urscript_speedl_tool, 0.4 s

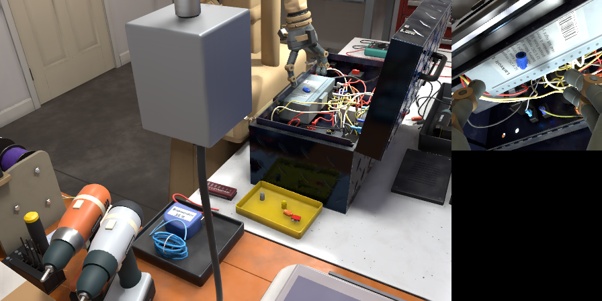R 182 445 1007, 20 97 -14, 84 -9 53, 72, tips 0 -46 123, 10 40 120, -10 41 121. Camera 647, -3 54 84, 100 5 0

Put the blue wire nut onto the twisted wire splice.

speedl(in_tool([0.000, 0.000, 0.000, 0.00, 0.00, 0.00]), a=5)
rq_move(146)
set_thumb([0.000, 0.027, -0.027])
set_index([0.000, -0.037, -0.018])
set_middle([0.000, -0.035, -0.020])
